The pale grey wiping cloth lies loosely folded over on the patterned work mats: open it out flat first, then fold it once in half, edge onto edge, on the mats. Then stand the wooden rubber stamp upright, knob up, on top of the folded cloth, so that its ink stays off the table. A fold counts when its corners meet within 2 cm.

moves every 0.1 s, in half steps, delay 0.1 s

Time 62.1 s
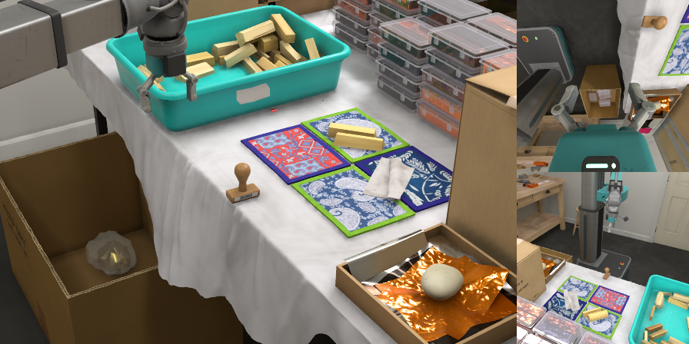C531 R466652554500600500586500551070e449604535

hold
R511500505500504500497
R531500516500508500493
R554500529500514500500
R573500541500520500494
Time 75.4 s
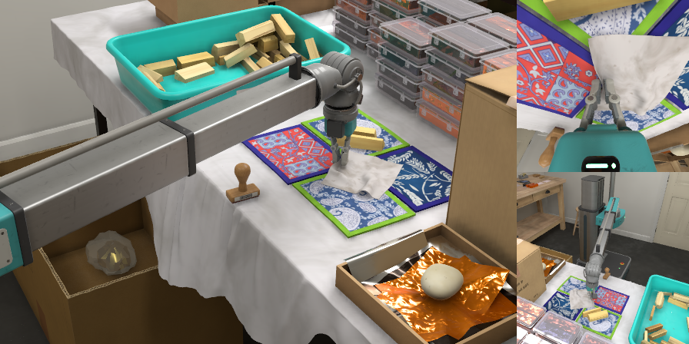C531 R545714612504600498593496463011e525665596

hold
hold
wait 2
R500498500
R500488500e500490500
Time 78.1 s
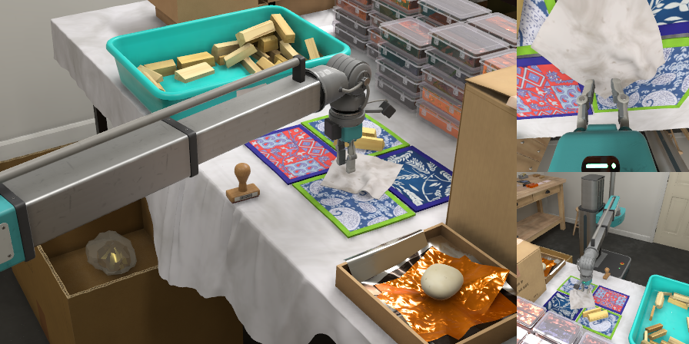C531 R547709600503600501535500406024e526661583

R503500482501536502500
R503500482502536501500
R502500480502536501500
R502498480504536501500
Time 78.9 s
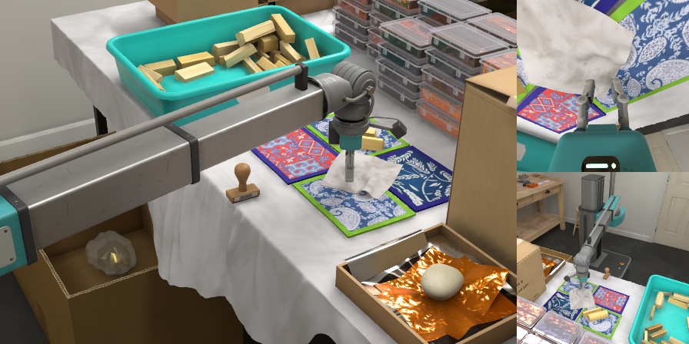C531 R548710592502600503482503402024e527661575

R501498482502536501500
R503500482502536501500
R503500484501528502500
R502500488501520502500
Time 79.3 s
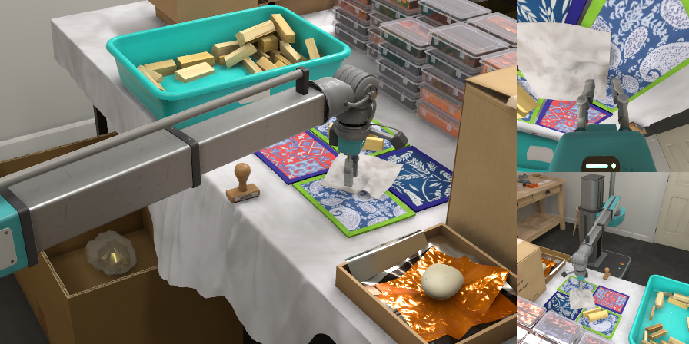C531 R548710589502600503461504408024e528661571

R500498494500510500500
hold
hold
R500500500500500500500
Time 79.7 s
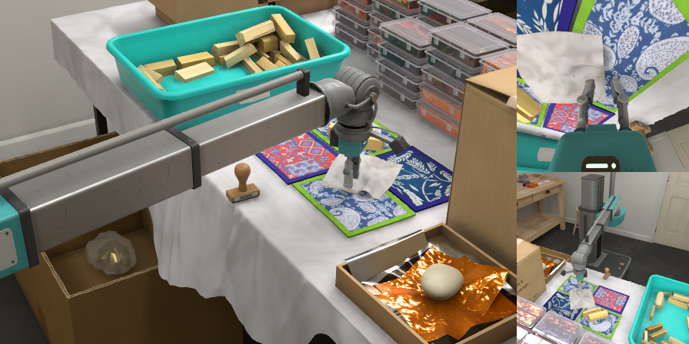C531 R548709588502600503457504410024e528661570

hold
R501500498
R500500494502500499500
hold
R499500498500500500500
hold
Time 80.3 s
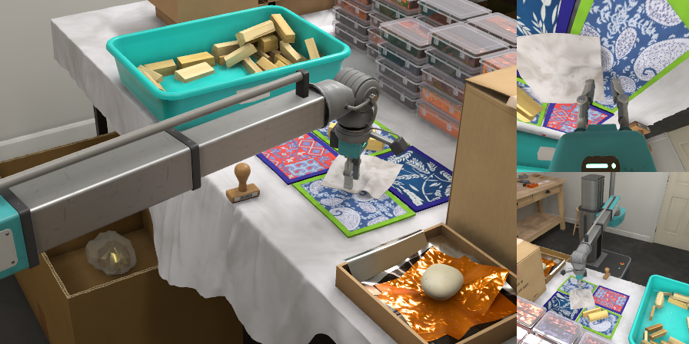C531 R548709587502600504457505410024e527661569

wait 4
R500502500
R500504500
R500506500
R500506500
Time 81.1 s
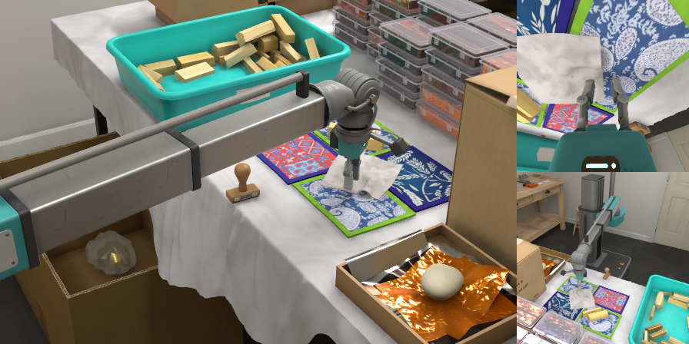C531 R548710587502600504457505410024e527661569

R500506500
R500506500
R500508500
R500508500
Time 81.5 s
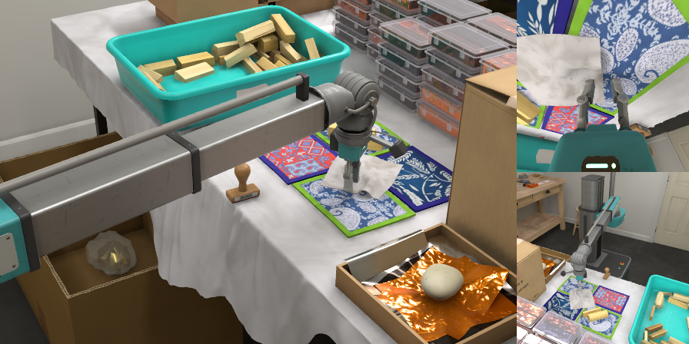C531 R548712587502600504457505410024e527663569

R500508500
R500508500
R500510500
R500510500
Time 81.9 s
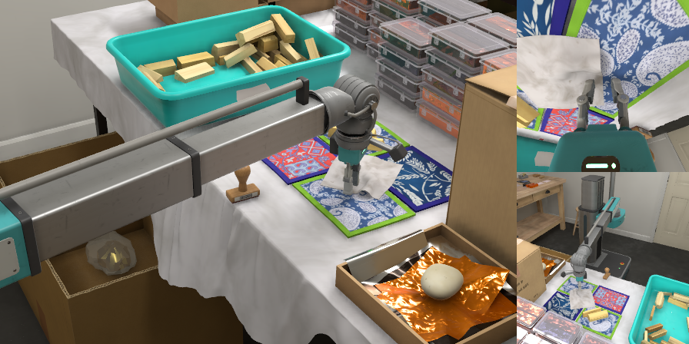C531 R548713587502600504457505410024e527665569

R500510500
R500510500
R500510500
R500510500
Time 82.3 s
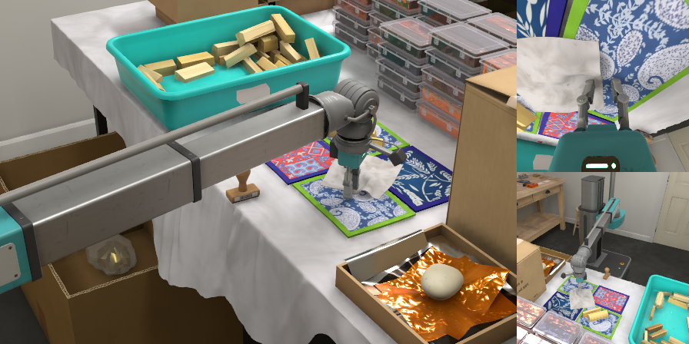C531 R548716587502600504457505410024e527667569

R502500501e500496500
R501498502
hold
hold
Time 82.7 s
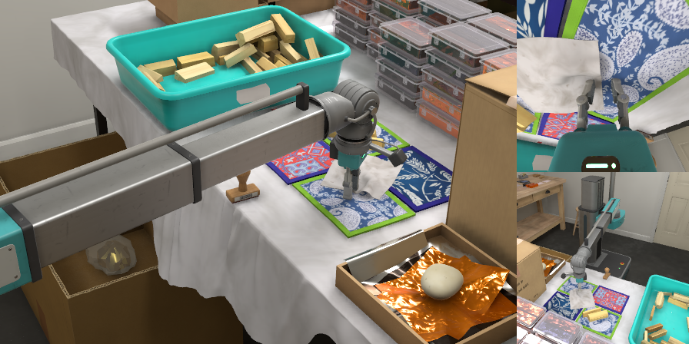C531 R548715587502600504457505410024e527667569

hold
R500500500500500500476
hold
hold
hold
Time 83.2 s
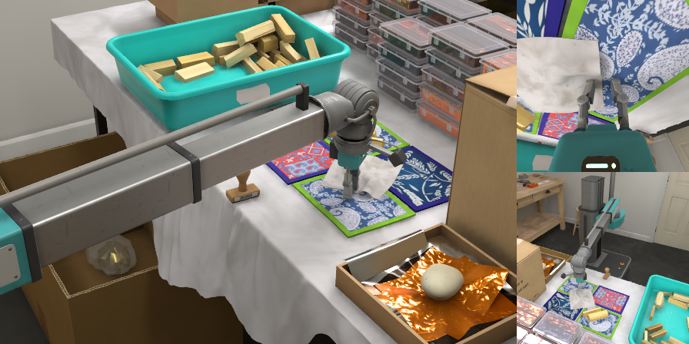C531 R548715587502600504457504410018e527667569

hold
hold
hold
hold
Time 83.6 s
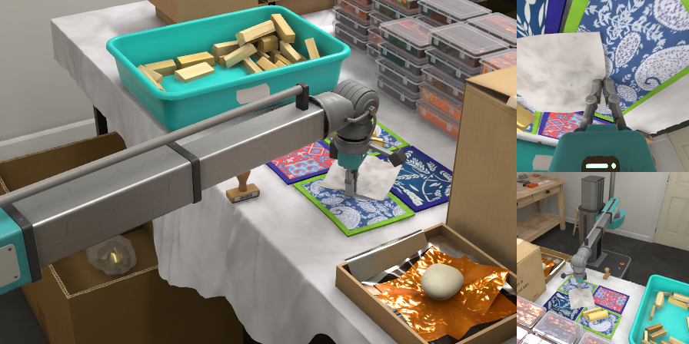C531 R548715587502600504457505410003e527667569

hold
hold
R499500502
R499490502e499490502
